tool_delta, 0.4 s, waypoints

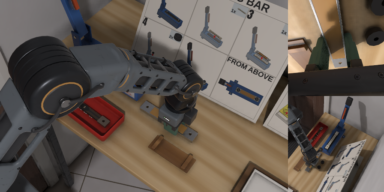R 99 800 481, 1 100 1, 60 -1 80, 30. Camera 815, 2 81 58, 100 -2 0

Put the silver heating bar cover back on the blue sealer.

R500501486500500500490
